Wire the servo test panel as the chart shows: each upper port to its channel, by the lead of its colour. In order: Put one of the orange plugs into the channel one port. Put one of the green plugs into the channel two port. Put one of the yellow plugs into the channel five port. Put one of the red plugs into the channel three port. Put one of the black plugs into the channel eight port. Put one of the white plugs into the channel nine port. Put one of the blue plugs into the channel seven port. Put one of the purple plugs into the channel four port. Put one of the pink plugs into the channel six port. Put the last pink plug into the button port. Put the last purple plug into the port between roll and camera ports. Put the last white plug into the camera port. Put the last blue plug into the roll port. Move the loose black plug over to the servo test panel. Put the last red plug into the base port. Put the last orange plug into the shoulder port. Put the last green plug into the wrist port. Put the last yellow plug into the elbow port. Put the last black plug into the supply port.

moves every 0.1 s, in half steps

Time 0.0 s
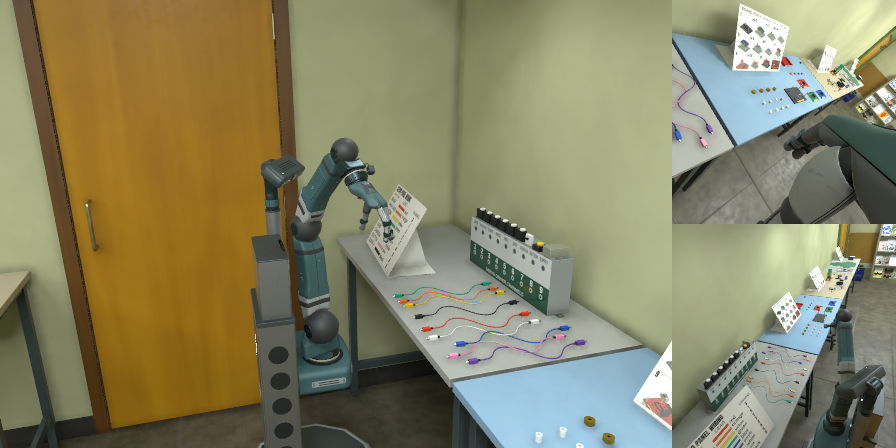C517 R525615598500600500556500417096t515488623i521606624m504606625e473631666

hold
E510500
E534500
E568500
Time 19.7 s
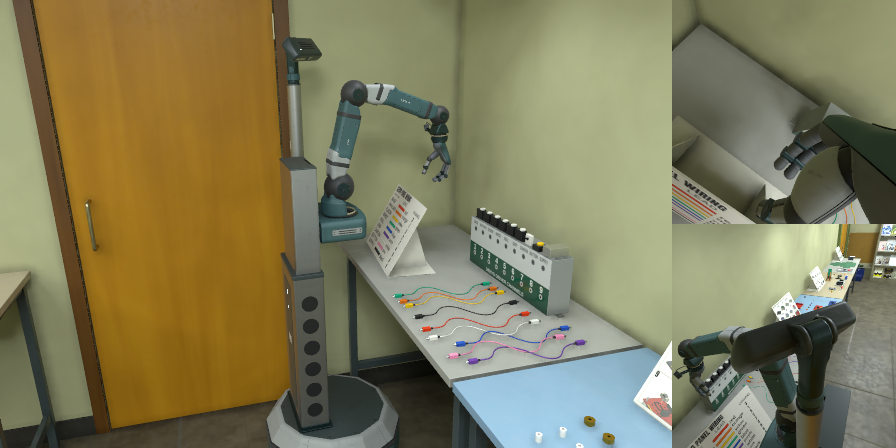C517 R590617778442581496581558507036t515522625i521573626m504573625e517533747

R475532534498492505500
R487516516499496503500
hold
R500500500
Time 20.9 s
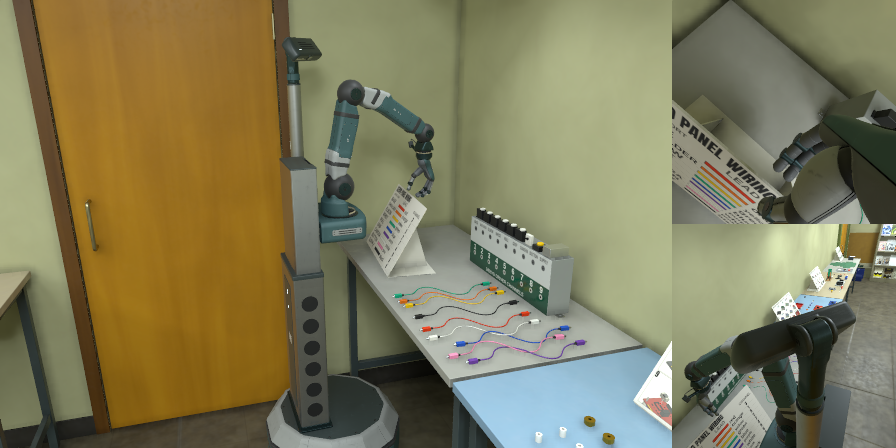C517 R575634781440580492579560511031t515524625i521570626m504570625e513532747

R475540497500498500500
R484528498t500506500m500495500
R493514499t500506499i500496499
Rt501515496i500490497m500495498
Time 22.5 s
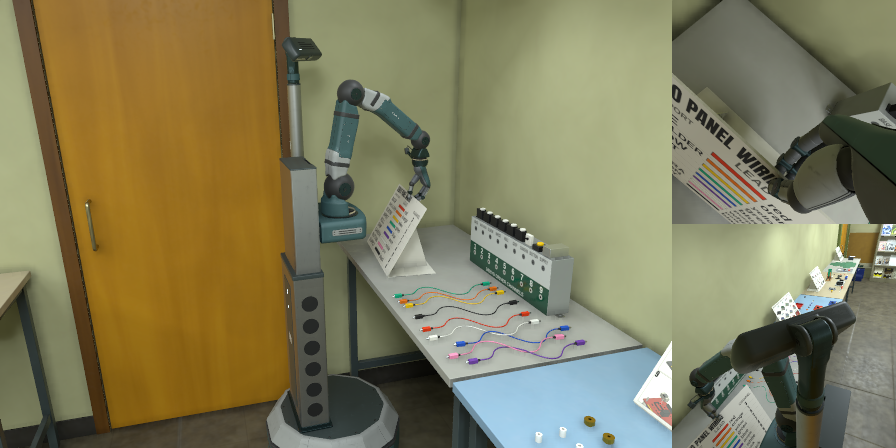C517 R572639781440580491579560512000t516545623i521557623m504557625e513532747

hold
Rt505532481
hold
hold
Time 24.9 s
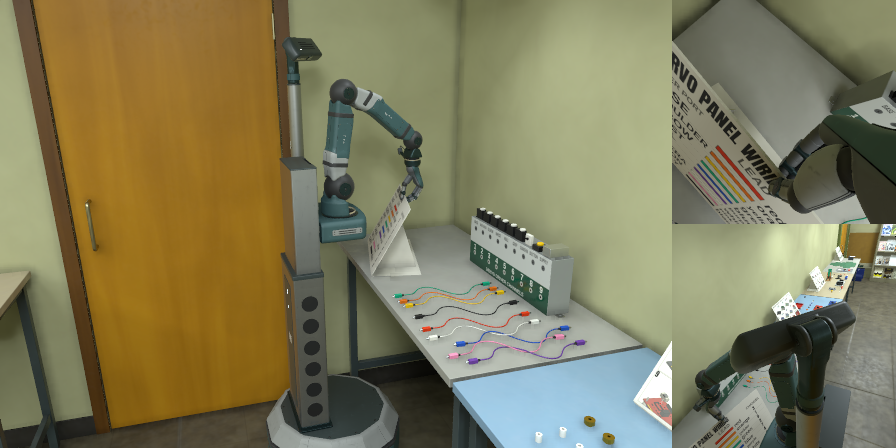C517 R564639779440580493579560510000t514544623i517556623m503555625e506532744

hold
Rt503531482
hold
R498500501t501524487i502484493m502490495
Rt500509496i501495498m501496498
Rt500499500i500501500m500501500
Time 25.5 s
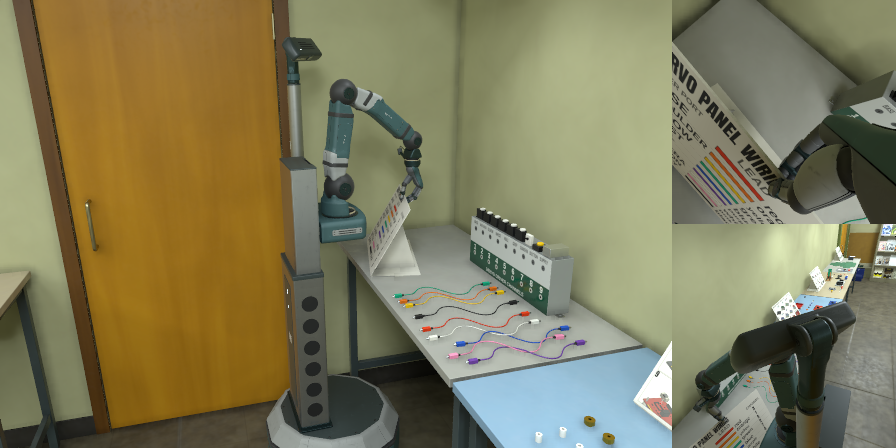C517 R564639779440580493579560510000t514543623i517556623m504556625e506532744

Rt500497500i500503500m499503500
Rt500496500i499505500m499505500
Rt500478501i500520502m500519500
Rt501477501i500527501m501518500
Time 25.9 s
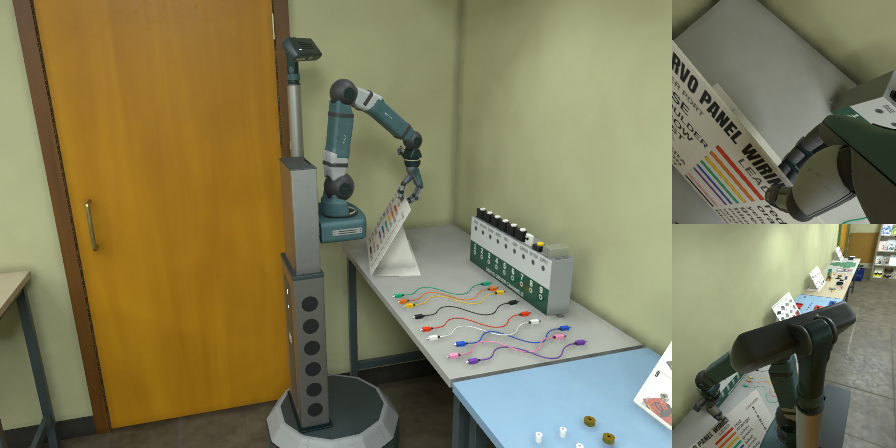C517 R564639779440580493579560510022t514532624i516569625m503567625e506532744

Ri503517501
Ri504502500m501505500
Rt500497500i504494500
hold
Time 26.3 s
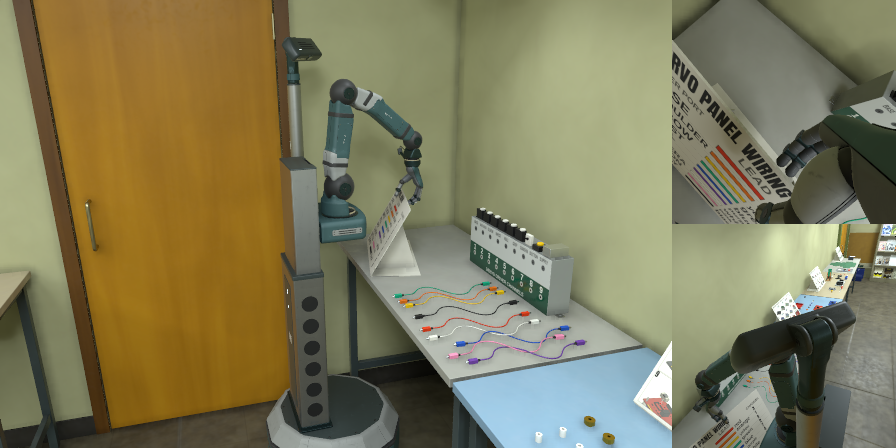C517 R564639779440580493579560510044t515518624i521577625m504576625e506532744

Ri501498500
R502498499
R508488499
R515474500500502500500
R526454500500504500500
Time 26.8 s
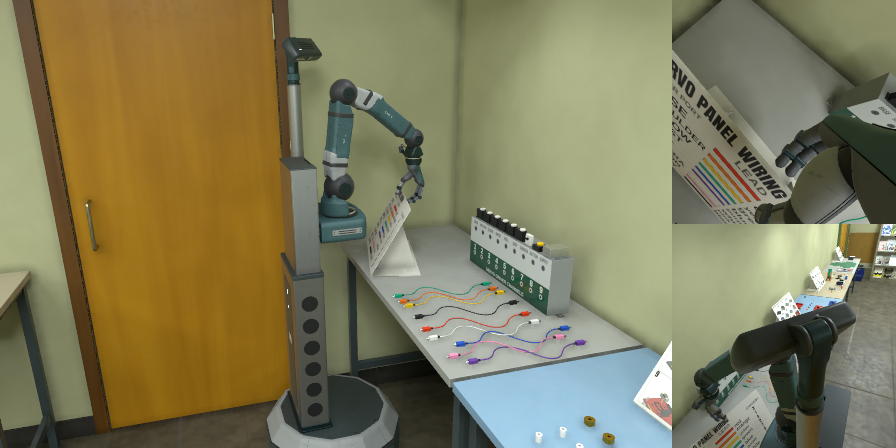C517 R566636779440580493579560509044t515518624i521576625m504576625e506532744

R534438499500506500500t500493500i500506500m500506500
R539436500500506500500t500482500i500518500m500518500
R534444499500504500500
R520466501i500512500
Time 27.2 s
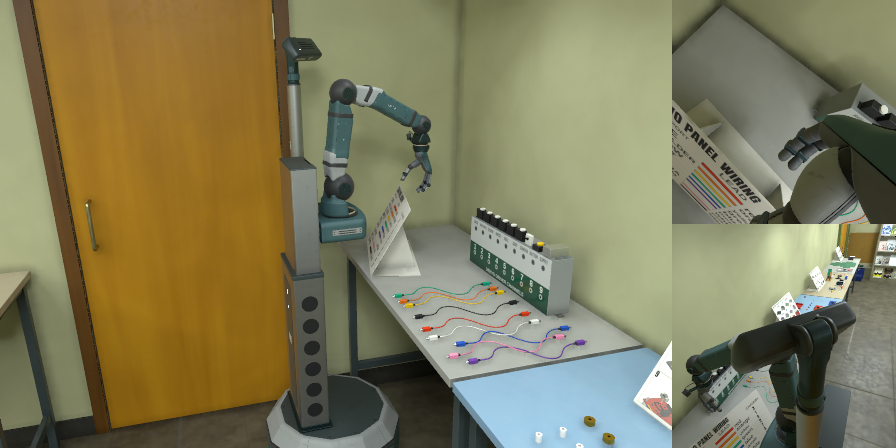C517 R574623779440580495580560506071t515504624i521590625m504590626e506532744

hold
hold
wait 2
Rt500498500i499502500m500494499
Rt500495500i497505500m500474491
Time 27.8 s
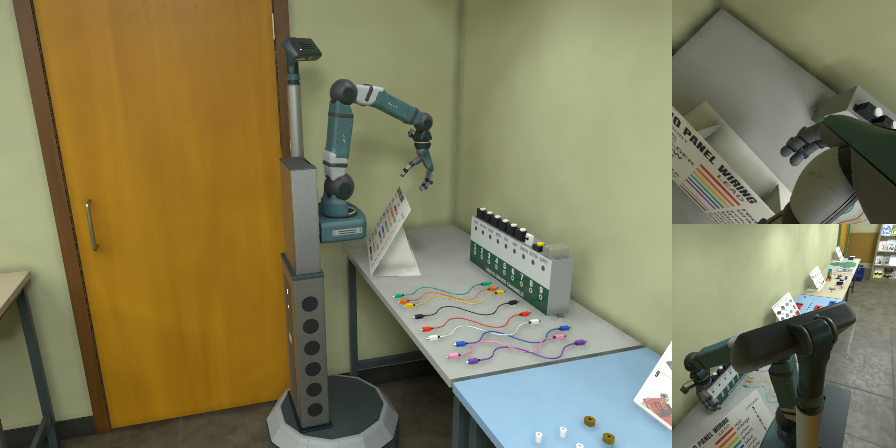C517 R574622780440580495580560506080t515499624i521595625m504593625e506532744

Rt500491499i495509499m501458474
Rt500490499i495509499m502458460
Rm503475459
hold
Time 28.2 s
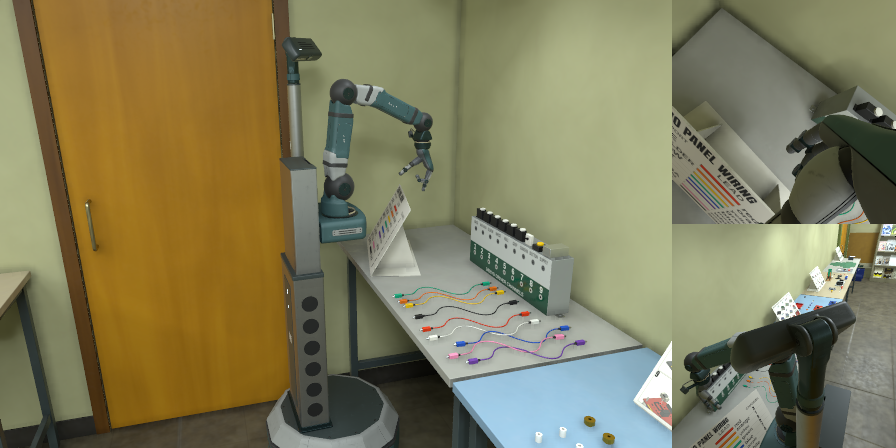C517 R574622780440580495580560506072t515488623i516605624m506546587e506532744

hold
Rm500499496
R501498497500502500500t500505501i499493501
R509488486500506500500t500512501i499487501m500500499
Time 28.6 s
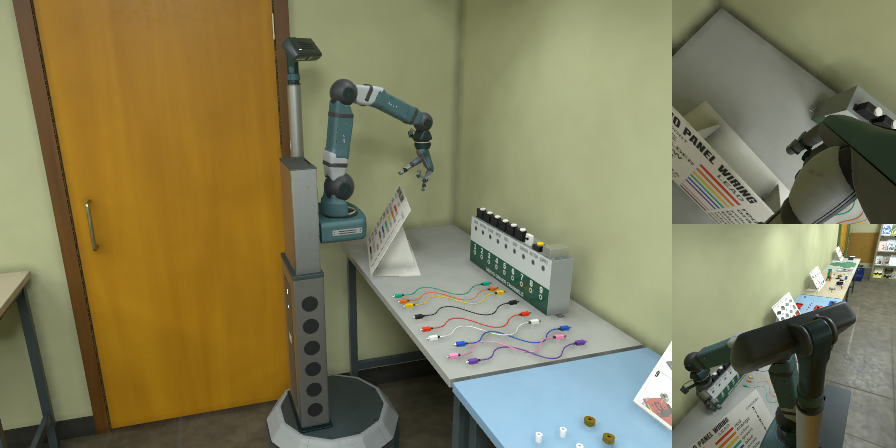C517 R574622779440580496580560506069t515489623i515602625m506543574e506532744

R519484471500512500500t501514501
R532504451500522496500t500513500i500494499
R542530432503532492500t500512500i500493499
R545546424504538488500t500513500i501490500
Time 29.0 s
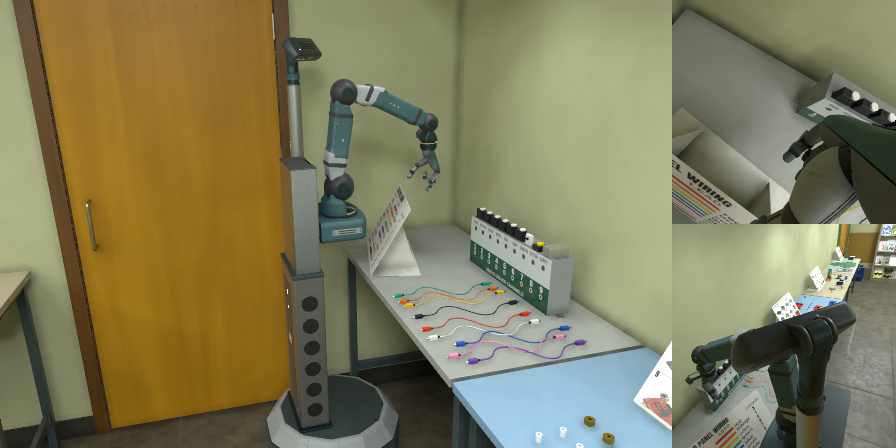C517 R581623770442582506581558493047t515505624i515589625m506544574e507532743

R546552421504540483500t500513500i500489500
R544556422505540481500t500512500i500488500
R544556422504540479500t500503500i500496500
R543556420504540477500t501515497i502484497m500500498
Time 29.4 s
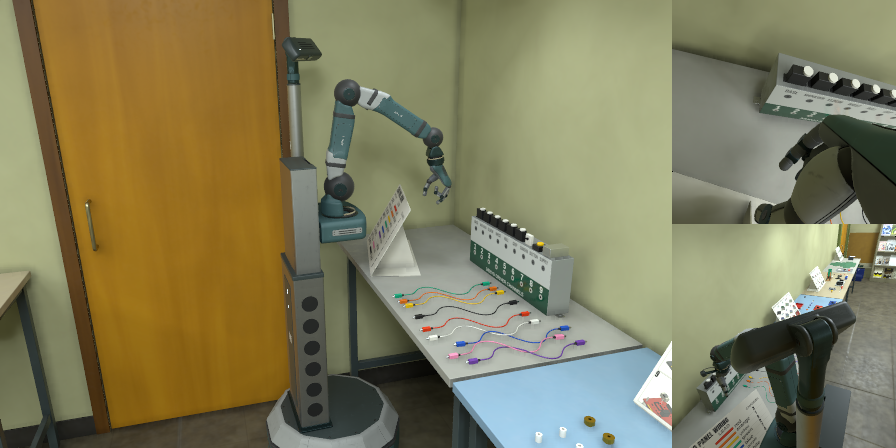C517 R591635754458587524582548469027t515518624i515576626m506544574e511532742

R543558418503540475500t500502500i500497500m500500501
R541558419502538473500t500499500i500499500m500500501
R541560419502538473500t501510498i501489498m500500499
R541560419502538473500t500499500i500501500m499500500
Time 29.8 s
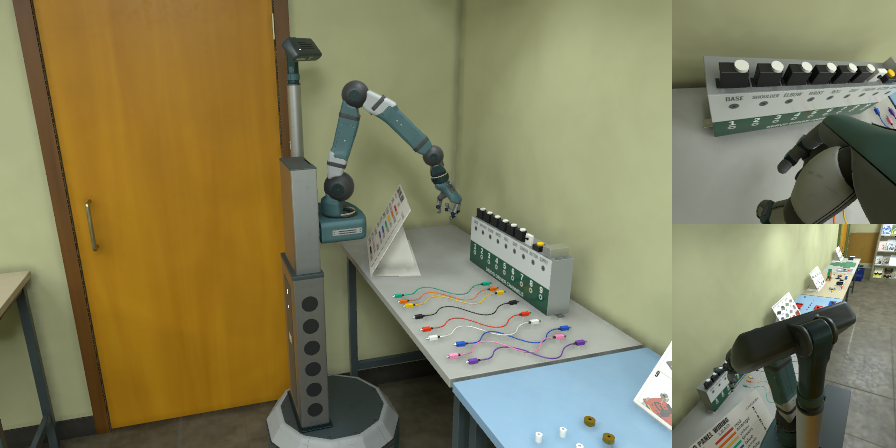C517 R602647739483592536577535447020t515522624i516570625m506544574e518533739

R539558420501536471500m499500500
R539558420501534471500t499493502m500500501
R539560420501534471500
R542560421501532471500
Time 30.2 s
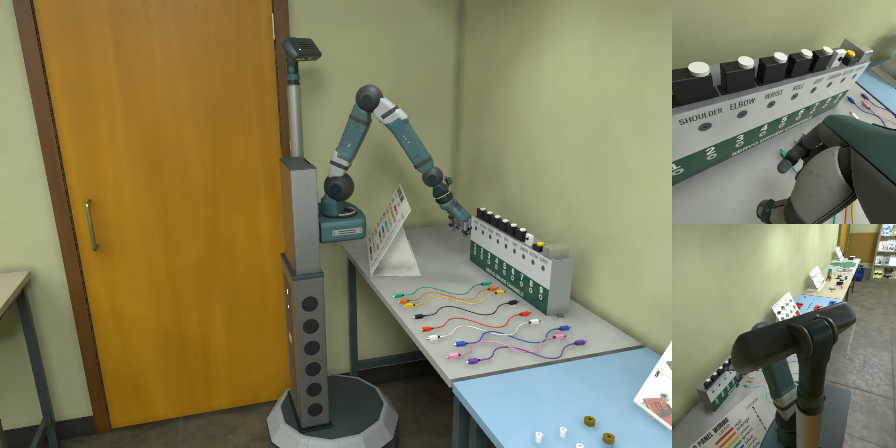C517 R612660723512591539567522429022t515521624i516572625m506544574e531538734

R542560421501530471500
R540560424502528473500
R539562424501526476500
R541566425501522476500
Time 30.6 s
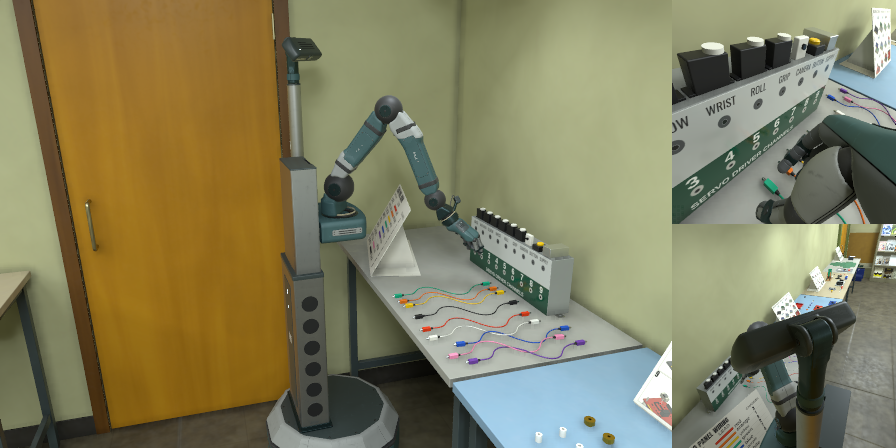C517 R622673707536586536554512416022t515521625i516572625m506544574e547547724

R538568429500520478500
R530566441500516483500
R523560454501512487500
R514548471
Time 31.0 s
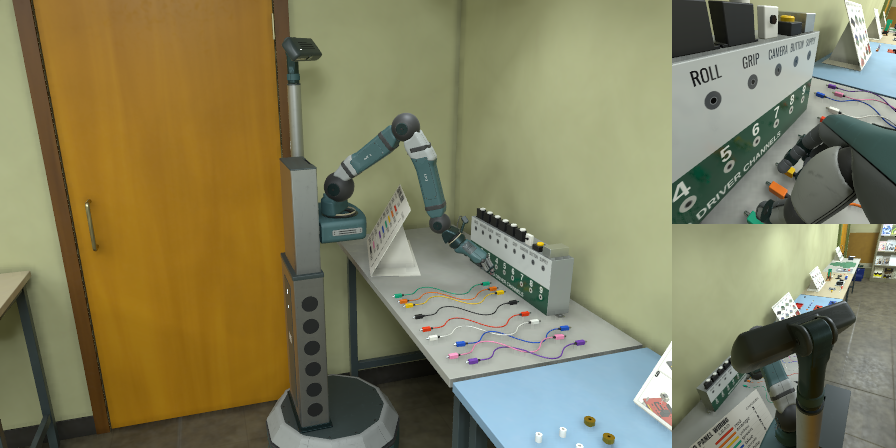C517 R630686695551580531544507411022t515521625i516572625m506544574e560562715

R506536483499504496500
R501520491499502498500
hold
hold
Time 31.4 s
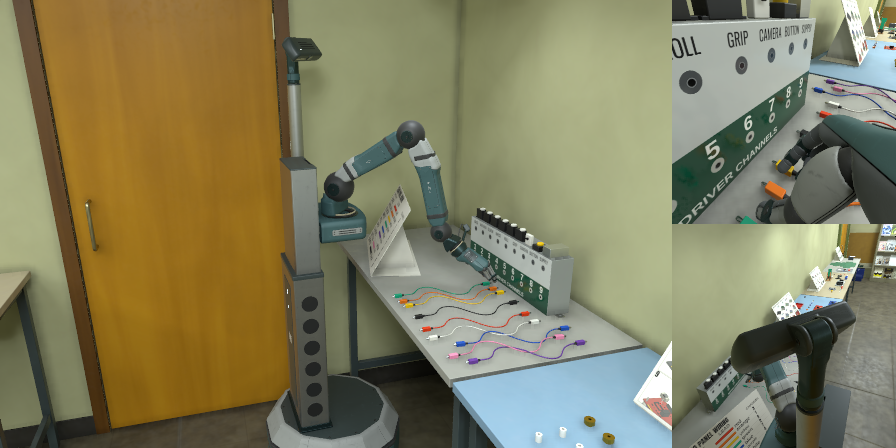C517 R631691692552580530543506410022t515521625i516572625m506544574e563566713

R498500501
R500502500t500507499i499496500
R502514495501502497500
R504528490502506495500t500507500
R504536490504506494500t500504500i500496500
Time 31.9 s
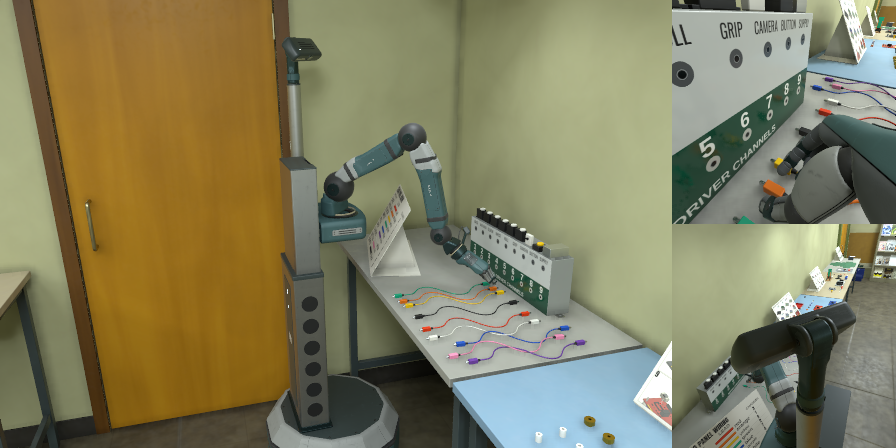C517 R632694691554579530541506409015t515527624i515569625m506544574e565570712

R503534492504506494500t500503500i500496500
R500528496t500503500i500496500
R499520498t500499500i500499500
Rt501510498i502491498m500500499
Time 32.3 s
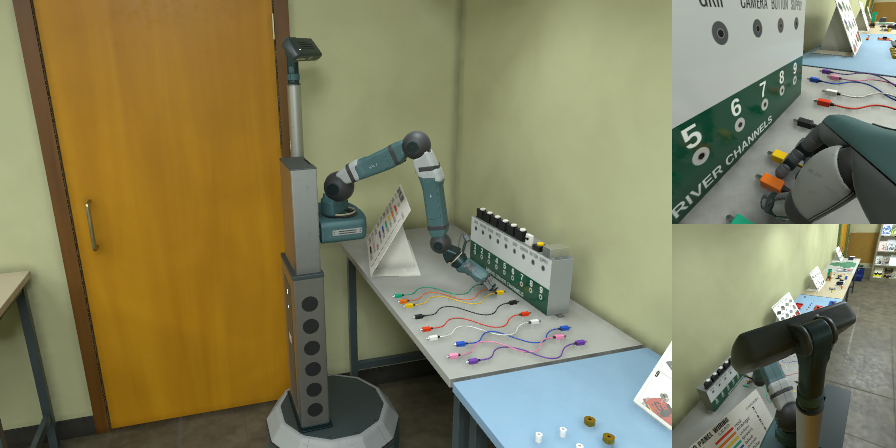C517 R632700690558576529539506408009t515530624i515564625m506544574e568575710

R500508500t502523492i503479492m500500497
Rt503526490i504475490
Rt504532483i506470483m500500497
R499502503m500500497
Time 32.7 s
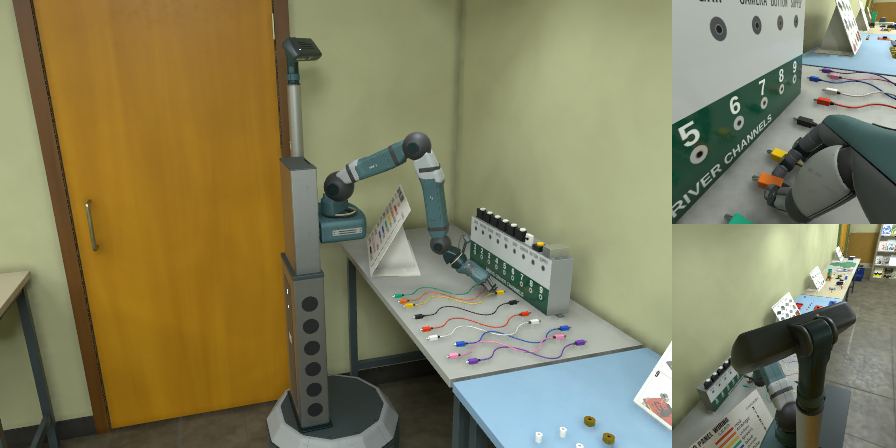C517 R632701690557576529539506408000t516538622i519558623m506544571e568576710

R500502500500500500500i503470483m500500497
Ri505469483m500500497
Rm500500497
Rm500500497
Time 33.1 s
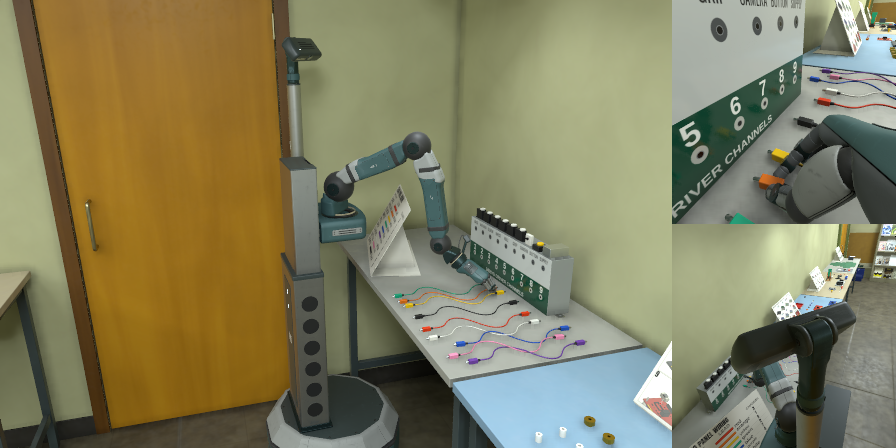C517 R633701690558576529539506408000t515538622i517558623m506544567e568576710

R498498501
R498488501m500500497
R498472501501500502500t505527487i505471485
R496456501503502503500t504520491i504477489m500500497
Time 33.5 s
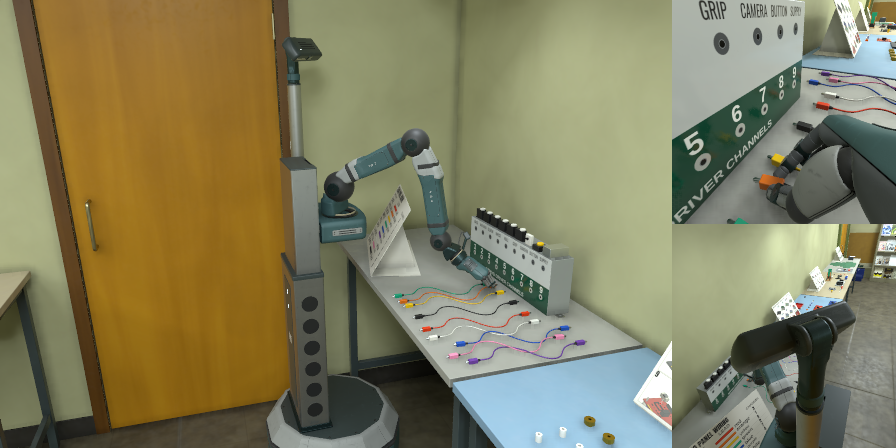C517 R632696690557577530539507408000t515538622i516559624m507544564e567573710

R494438500508502510500t503513495i502484493m500501498
R492416501514504518500t503510497i502487496
R490400502519506527500t503512496i503486495
R488394503522508532500t503517493i503482492
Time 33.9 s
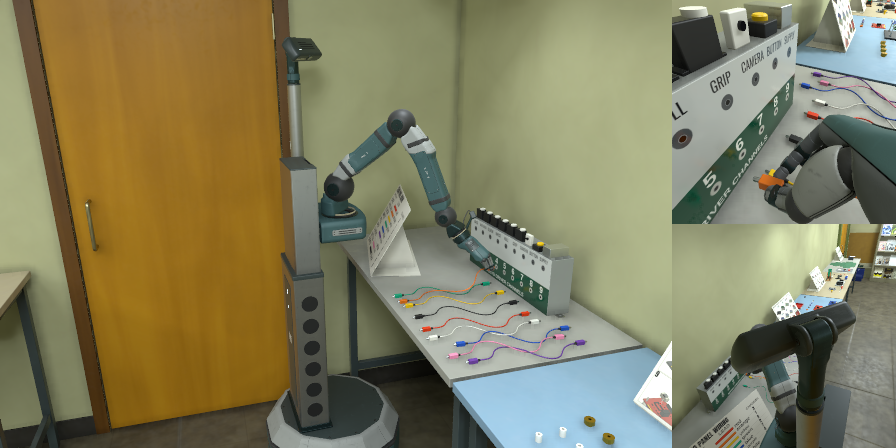C517 R630678691547581536532523408000t516537623i517558624m507545562e555557715

R486392503525510535500t503522491i504479490
R485392506526512539500t504525489i505475488
R483392507525512542500t504528486i505473485
R481392507525514542500t505531483i507470482
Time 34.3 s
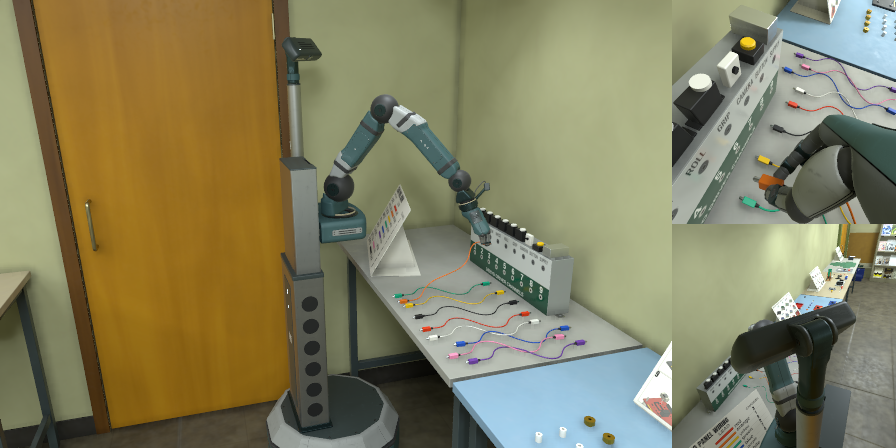C517 R625655692527583548514546412000t516538622i516558624m507545562e542545721

R480394510525514542500
R477396513523514540500t505533483i506468482
R470400521519516538500
R462404528516516535500
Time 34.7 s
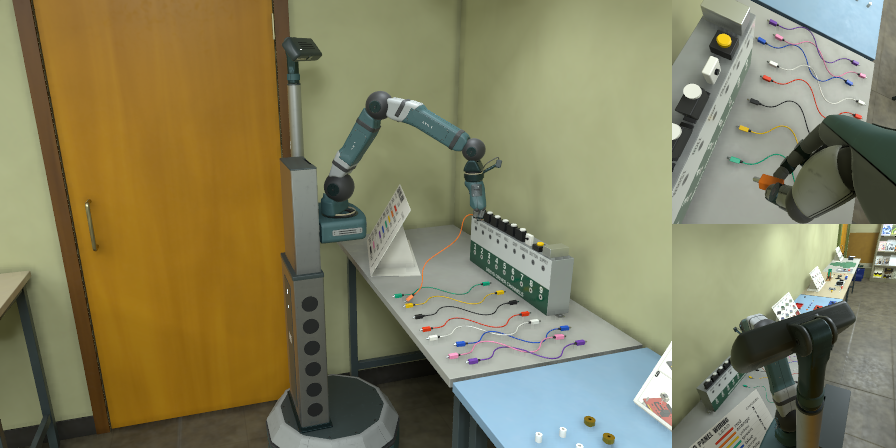C517 R618632696511580559488560421000t515538622i516558624m507545562e537542724

R454420542514512529500
R446444558510508524500
R442474575505506517500
R445504584503502512500
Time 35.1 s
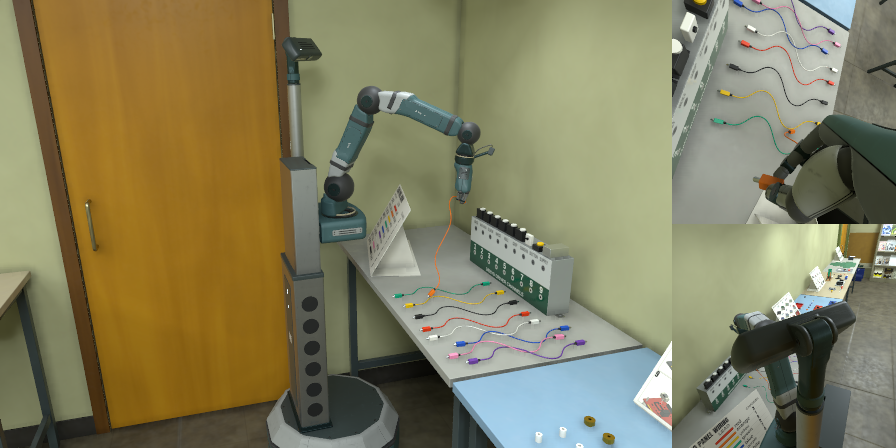C517 R606623710504578562474561425000t515538622i516558624m507545562e530538729

R458530590500498504500t505532483i507467481
R473548588497496497500
R485562581496496489500
R496576571495496483500
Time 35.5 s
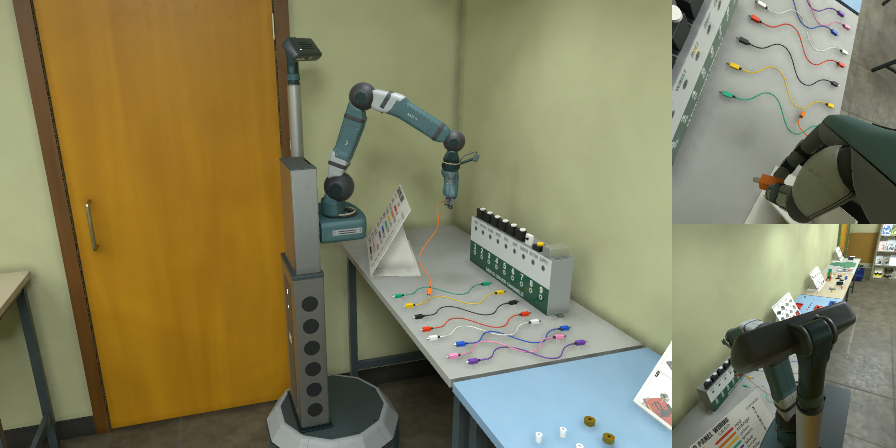C517 R601634729506580560479560423000t515538622i516558624m507545562e524535736

R504586559496498478500
R509594550495502472500
R513598544497504467500
R517600538499504466500
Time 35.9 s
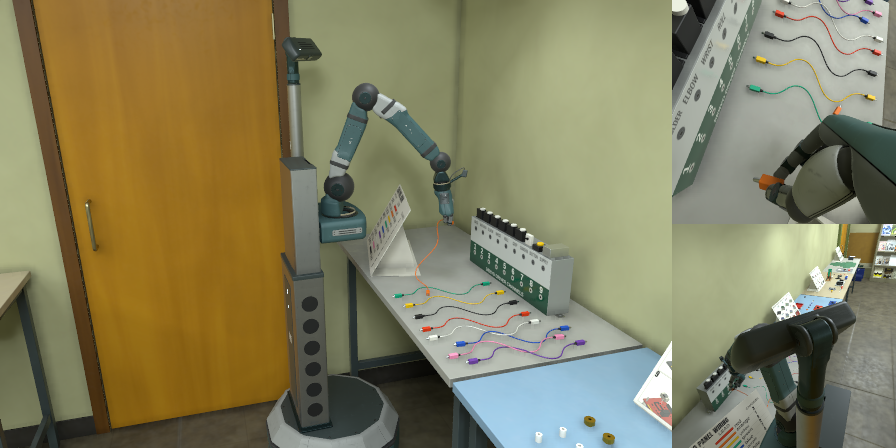C517 R604655740523578558491561421000t515538622i516558624m507545562e526535738

R522600532499504466500
R525602529501506465500
R528600527504506466500
R536596526504504468500
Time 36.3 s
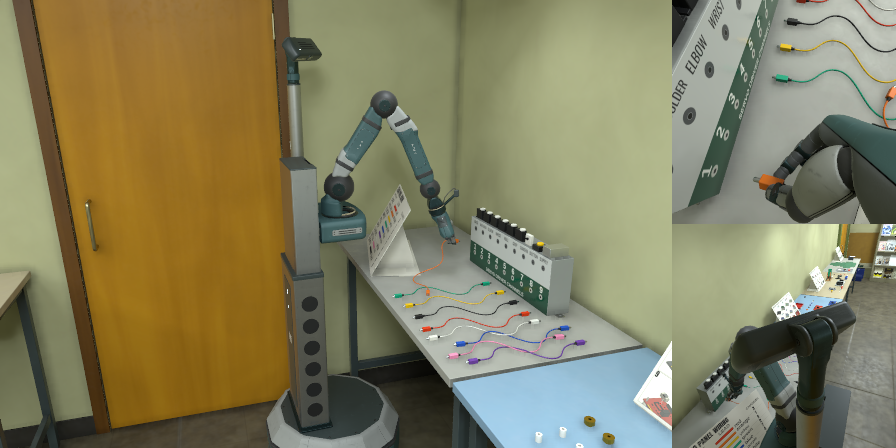C517 R611676747543569558504563422000t515538622i516558624m507545562e542543740

R544586523504502473500
R547566520503500480500
R540542514503500486500
R533522508501500493500
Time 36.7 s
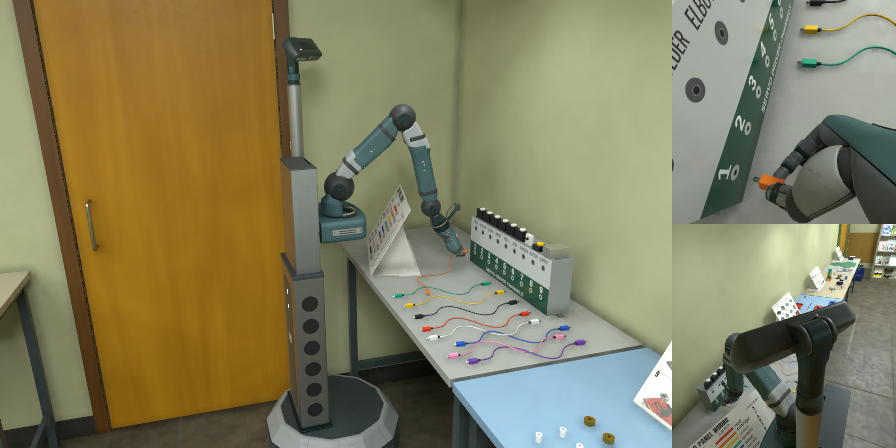C517 R621689751551562559512563423000t515538622i516558624m507545562e559555742

R523510504t505529486i507469483
Rt504523490i505475488m500501500
Rt503516494i504481492m500501499
Rt502512496i503485494
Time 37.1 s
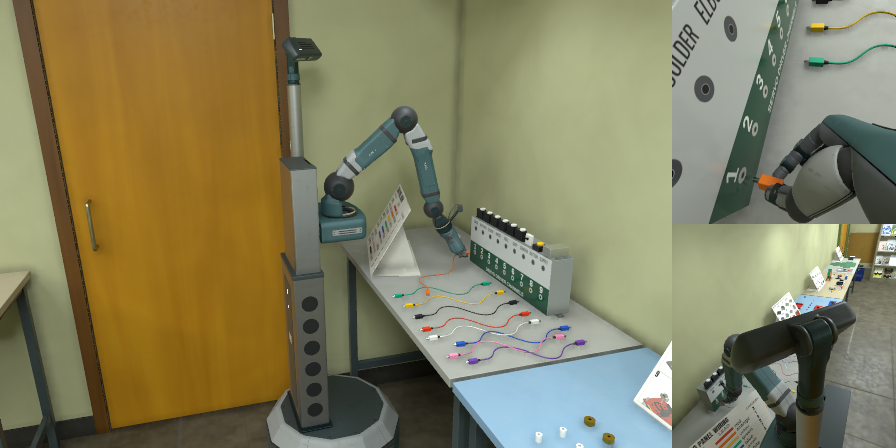C517 R623689752552562559512563424000t515537623i519558624m507546562e561557743

hold
Rm500500501
hold
Rt503514495
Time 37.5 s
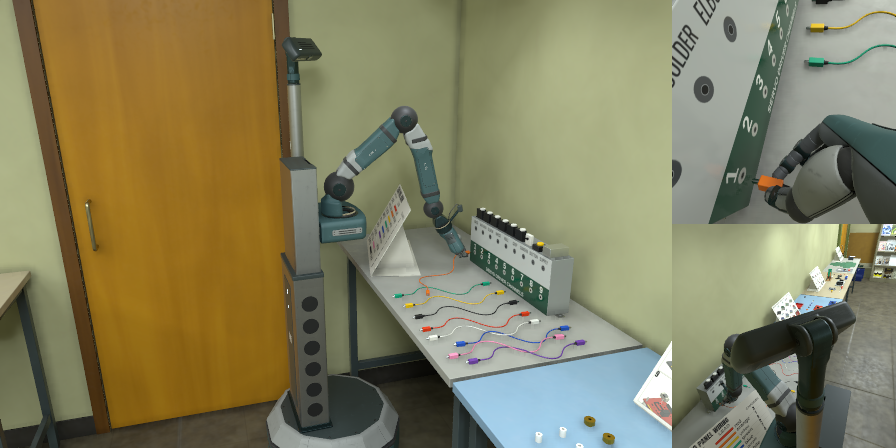C517 R623689751552562559512563424000t515536623i517558624m507546562e561557743

R504500499
R510500498
R514500497498498501500
R513500499
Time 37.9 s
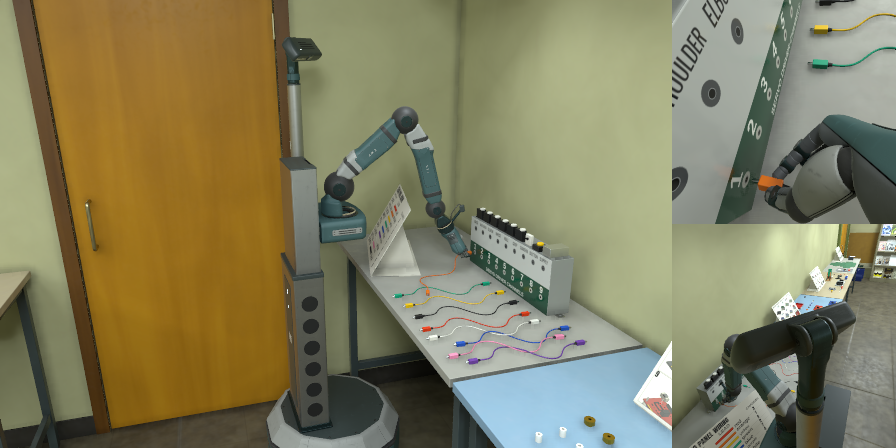C517 R625689751551562559513563423000t515536623i517558624m507546562e561557742

R512500502500500500500
R510500504t504514495i501486495
R510498504
R511498506
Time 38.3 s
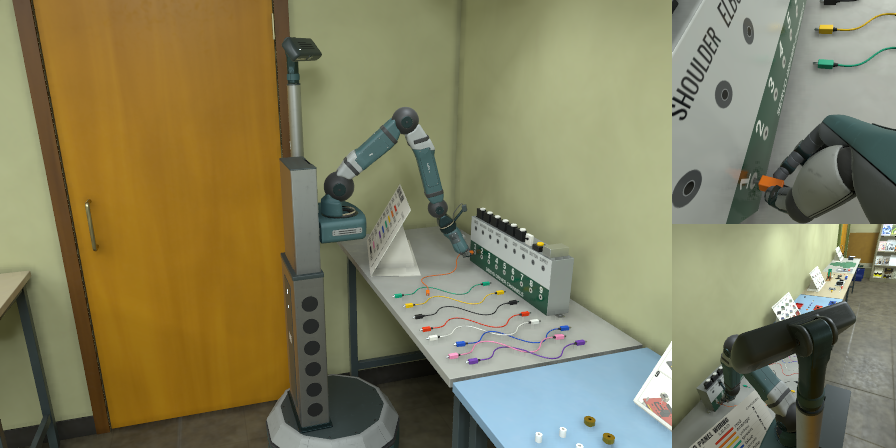C517 R627689752551562560512563423000t515536623i516558624m507546562e562558743

R513500506t505518493i503482492
R514500507500500500500t505522491i504478490
R514500507t506525489i505475488
R514498507502500499500t506529486i506472485
